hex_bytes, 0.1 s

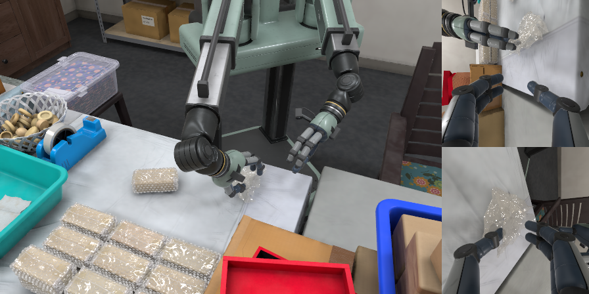R 68 646 638, 51 73 46, 54 -68 49, 32, tips 0 -25 146, 12 24 147, -12 24 147. L 184 616 656, -60 50 -63, 24 86 45, 40, tips 0 29 146, 12 -28 146, -12 -28 146. Camera 692, 0 65 76, 100 1 0

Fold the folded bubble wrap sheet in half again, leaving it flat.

7ED7E97E88118007FFBF0800800800800800800800800800800800800800800800AEB800800800800800800800800800
